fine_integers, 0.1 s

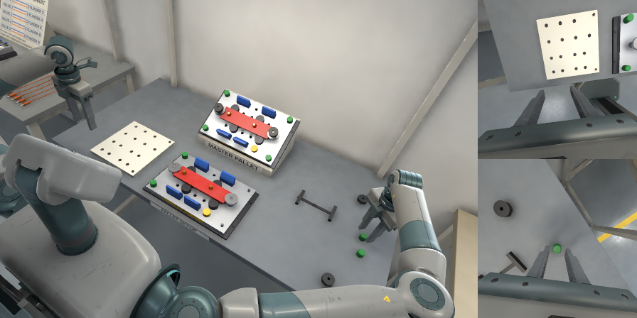R 659 -517 41, 0 0 -100, -71 -71 0, 40. L 399 492 185, 0 0 -100, 0 -100 0, 66. Base. Camera -45 -347 867, 64 31 -71, 52 -85 9
65897,-51748,4088,-29023,12022,39,3963,39872,49182,18535,-31399,-75,4,6583,0,0,0

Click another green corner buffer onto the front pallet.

65982,-51640,2898,-29021,12020,41,3963,39866,49179,18538,-31407,-74,4,6583,-1,-2,-3
